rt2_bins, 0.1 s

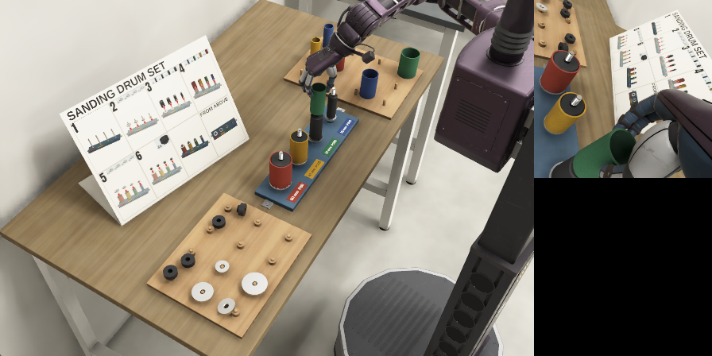R 436 51 179, 1 0 -100, 57 82 0, 31, tips 13 17 104, 20 60 105, 5 60 105, -8 36 48, -18 34 44. Base. Camera -213 974 1107, 44 -50 -74, -75 -66 0

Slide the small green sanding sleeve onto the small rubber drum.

0 128 128 125 128 128 128 205 128 128 128 128 128 128 128 128 128 128 128 128 128 128 128 128 128 128
